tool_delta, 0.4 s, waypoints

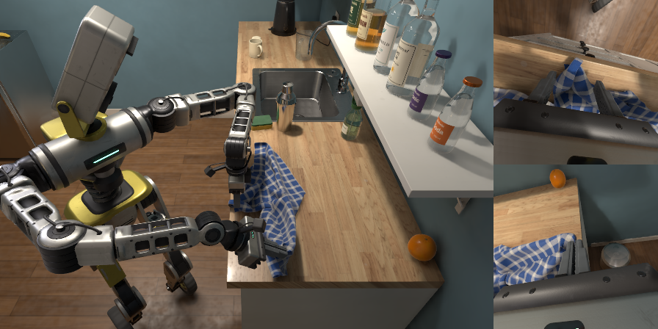R 87 711 449, 81 58 7, 9 0 -100, 2. L -31 809 725, 0 100 1, 0 -1 100, 66. Camera 1775, 0 68 74, 100 0 0

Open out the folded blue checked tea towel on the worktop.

R500500500501500499498 L513497528500500500500
